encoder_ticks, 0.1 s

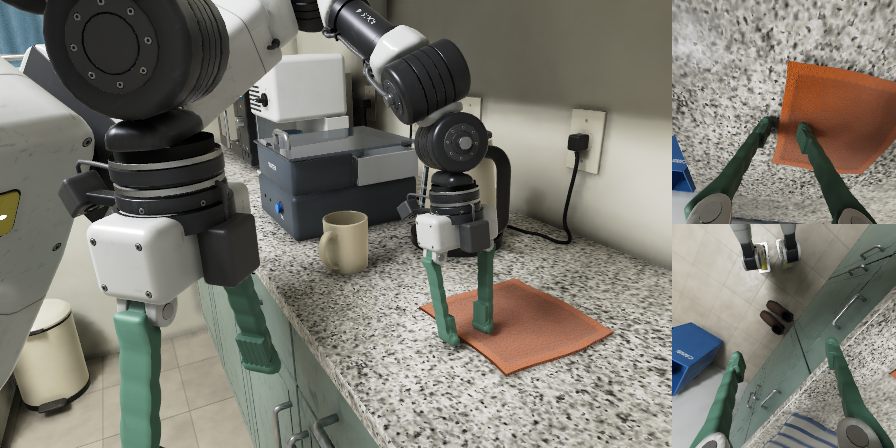R joints 155 1 -88 105 -84 30 -164, 432 20 1045, 0 0 -100, 0 100 0, 124. L joints -8 136 27 112 -45 18 104, 569 386 919, 13 -11 -99, 70 71 1, 40. Torso joints 335. Camera 624 -206 1289, -35 87 -35, 94 35 -5
3806,2059,1044,3241,1096,2386,183,124,1959,3591,2360,3323,1531,2256,3235,40,335

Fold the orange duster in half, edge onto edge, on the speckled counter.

3806,2058,1043,3239,1095,2386,180,124,1952,3590,2359,3320,1535,2257,3233,40,335
